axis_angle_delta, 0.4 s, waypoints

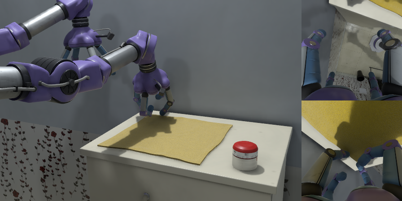R 890 -162 27, 33 8 -94, -20 98 2, 38, tips 0 -22 178, 34 0 132, 0 35 179, -34 0 132. L 772 70 159, 1 -3 -100, -32 -95 2, 195, tips 0 110 179, 110 0 179, 0 -110 179, -110 0 179. Camera -76 -865 404, 77 58 -27, 59 -80 -3

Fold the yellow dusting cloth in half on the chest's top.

right position: 0.0 0.0 -1.8; rotation: 0.12 -0.42 -0.90 0.3; thumb: 0.0 -0.1 0.0; index: 0.0 0.0 0.0; middle: 0.0 0.0 0.0; ring: 0.0 -0.1 0.0
left position: 0.0 0.1 0.0; rotation: -0.76 0.62 -0.21 0.3
